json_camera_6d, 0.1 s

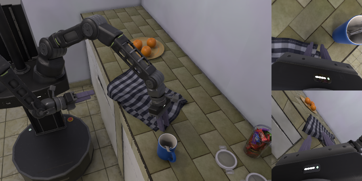R -239 22 1129, 75 -24 61, 49 -42 -77, 46. L 136 169 1039, 23 82 53, -62 54 -57, 30. Camera 879, 2 -72 -70
{"right": {"position": [-0.239, 0.022, 1.129], "rotation": [-0.437, -0.877, 0.200, 0.490, -0.418, -0.765], "gripper": 0.046}, "left": {"position": [0.136, 0.169, 1.039], "rotation": [0.755, 0.193, -0.627, -0.616, 0.539, -0.575], "gripper": 0.030}}

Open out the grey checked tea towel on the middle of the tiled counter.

{"right": {"position": [-0.238, 0.023, 1.129], "rotation": [-0.437, -0.877, 0.200, 0.490, -0.418, -0.765], "gripper": 0.046}, "left": {"position": [0.136, 0.182, 1.052], "rotation": [0.738, 0.211, -0.641, -0.639, 0.526, -0.562], "gripper": 0.030}}
